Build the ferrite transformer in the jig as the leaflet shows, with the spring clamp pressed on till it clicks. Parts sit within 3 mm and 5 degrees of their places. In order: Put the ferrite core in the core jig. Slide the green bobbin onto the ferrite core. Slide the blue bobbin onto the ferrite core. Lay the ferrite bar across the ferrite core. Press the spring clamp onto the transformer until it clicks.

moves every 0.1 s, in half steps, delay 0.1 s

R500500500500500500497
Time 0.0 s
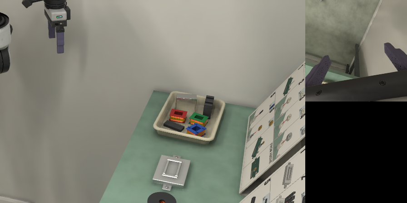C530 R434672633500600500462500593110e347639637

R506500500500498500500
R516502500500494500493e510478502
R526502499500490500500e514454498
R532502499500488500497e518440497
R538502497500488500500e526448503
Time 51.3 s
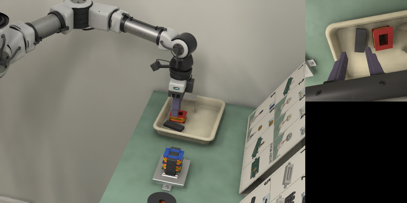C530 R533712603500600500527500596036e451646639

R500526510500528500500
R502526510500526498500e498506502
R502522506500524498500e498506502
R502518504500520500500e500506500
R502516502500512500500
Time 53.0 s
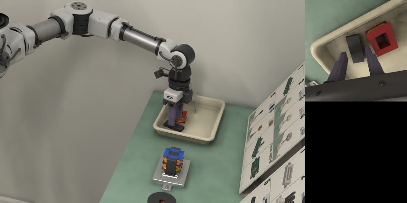C530 R534722605500600500549500587036e451651639

R500512500
R500510500
R498510500
R498510500
R500510500
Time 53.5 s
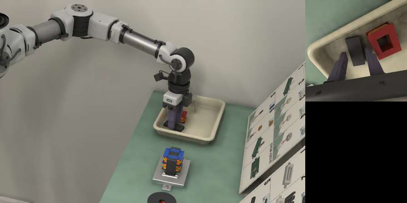C530 R533725605500600500549500587036e451653639

R502508500
R502506500
R500506500
hold
hold
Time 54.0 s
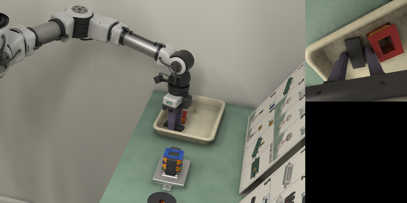C530 R534727605500600500549500587036e451654639

hold
R500500500500500500493
hold
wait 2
R500500500500500500493
hold
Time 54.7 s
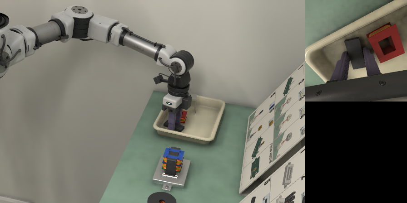C530 R534727605500600500549500587027e451654639

R500500500500500500493
hold
R500500500500500500493
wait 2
R500494500
R500488500
R500480500
R500478500
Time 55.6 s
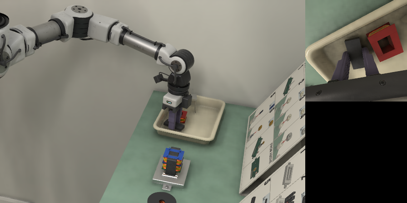C530 R534725605500600500549500587026e451653639

R500474498
R500472494e502478498
R500468492500496500500
R500466492500490500500
R498466490500482500500
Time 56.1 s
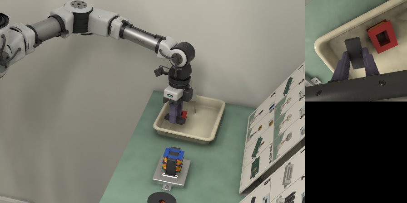C530 R534717604500600500546500589026e451649639

R498464488500478500500
R496462484500474502500
R497460480500472502500
R499460474500470500500
R499462468500468500500e508472490
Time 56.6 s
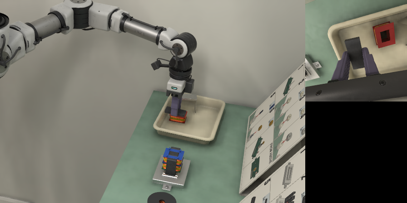C530 R533708600500600500525500597026e451644638

R499464462500466500500
R499468458500464500500
R499474456500464500500
R499478452500462500500
R499482450500462500500e516482482
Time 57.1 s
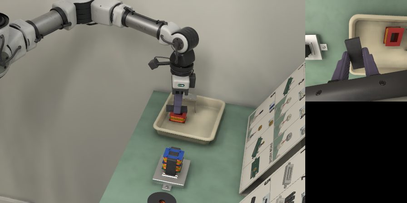C530 R533700589500600500494500600026e455639635

R497486448500460500500e519482481
R495490448498460500500e516484482
R496494446498460500500
R493498448500460500500
R493500448500458500500
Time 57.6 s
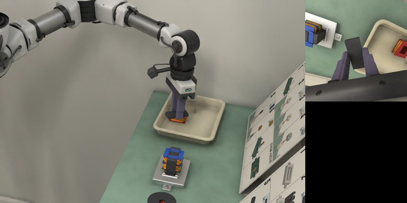C530 R532698576500600500460500592026e460636630

R495500448500458500500
R499500448500458500500
R499502450500460500500e521490475
R497502452500462500500e519490477
R497504454498462500500e519492477
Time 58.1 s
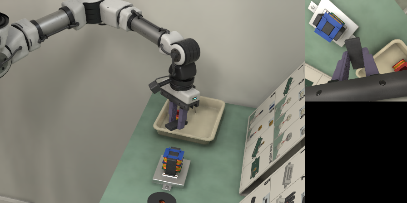C530 R531699563500600500430500571026e465634624

R495506454498462500500
R497508456500464500500
R497508458500466500500
R497510464500468500500
R497512468500470500500
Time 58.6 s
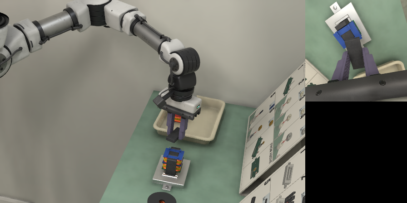C530 R531701552500600500411500546026e469633618

R499512472500472500500e513494480
R501514476500472500500
R501516482500474500500
R498518486500478500500
R498516492500486500500
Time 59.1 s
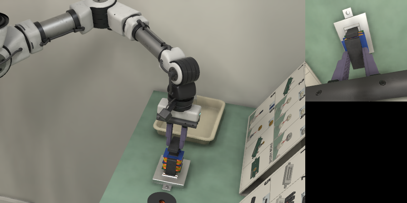C530 R530705546500600500403500525026e472634614

R498514496
R498512498
R498512500
R498508500
R500506500
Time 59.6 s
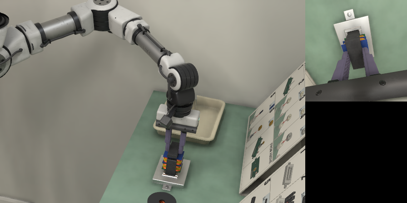C530 R530708546500600500403500522026e473635614

hold
R500502500
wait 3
R500500502
hold
R500502500
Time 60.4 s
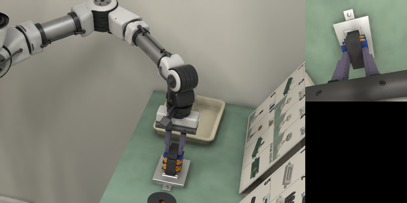C530 R530709546500600500403500522026e473636615

R500502500
R500504500
R500502502
R500502502
R500504502
hold
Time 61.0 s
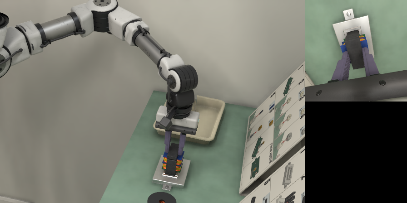C530 R530709546500600500403500522026e473636615

R502506500
R500508500
R500500500
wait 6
R500498500
hold
hold
hold
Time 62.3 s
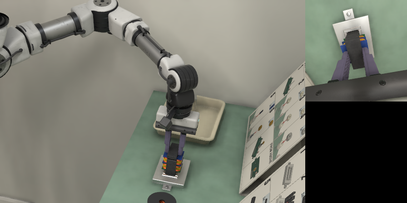C530 R530709546500600500403500522026e473636615

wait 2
R500502500
hold
R500502498
R500502498
R500504498
R500504500
R500502500
R500502500
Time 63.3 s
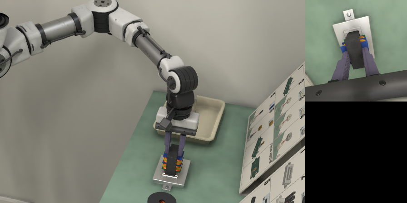C530 R530710546500600500403500522026e473637614

hold
R500504500
hold
hold
R500506502
hold
R500508502
R500510502
R500500500
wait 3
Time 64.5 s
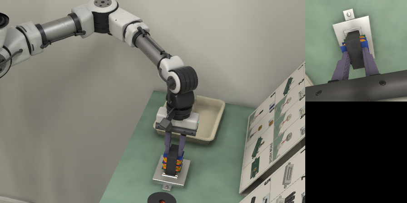C530 R530710546500600500403500522026e473637615

hold
hold
R500502502500500500516
hold
hold
R500500500
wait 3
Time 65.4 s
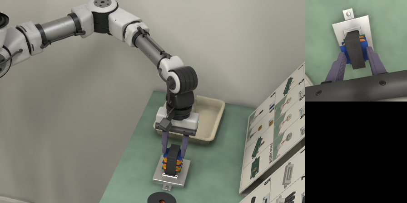C530 R530710546500600500403500522042e473637615

R500492500
R502482502
R502474510
R504472516
R505472524
R507470528500502500500
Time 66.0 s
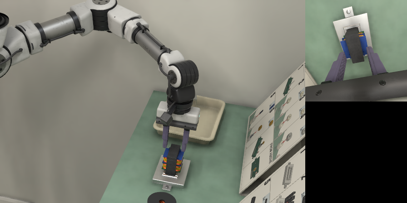C530 R531705549500600500403500522042e471635616

R507472536500510500500
R507474544500518500500e479490523
R509480552500522500500e477490525
R510482558500524500500e477494525
R510488564500526500500e477500527
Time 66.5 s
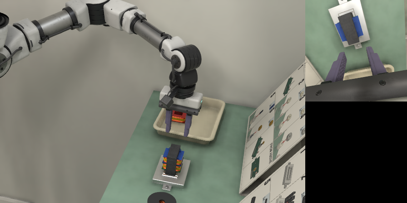C530 R532698559500600500406500534042e466632622

R512492568500528500500e475504529
R512494572500530500500e477506527
R514496572500532500500e477508525
R514498574500534500500e479508523
R516500576500534500500
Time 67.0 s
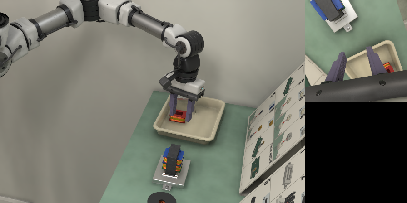C530 R535696577500600500418500557042e460634629

R514500576502536500500
R514502578502536500500
R514502576500536500500
R512504578500536500500e484508516
R512504576500536500500e484506514
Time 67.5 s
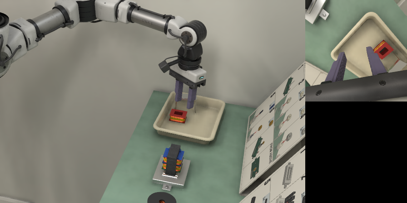C530 R539697596500600499440500580042e456637634

R512504576502536500500e486506512
R510508572500536500500e488512512
R510514568500534500500e490514510
R508514564500532500500e494516508
R508512560502532498500e498512506
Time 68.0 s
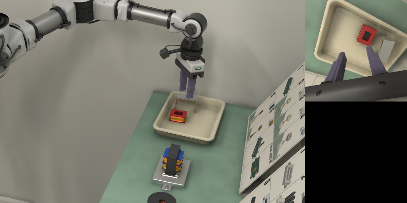C530 R541699615500600499467501594042e453640636

R508512556502530498500e500512504
R511516552500528500500e502512500
R509520546500526500500
R507522538500524500500
R503524532500518500500
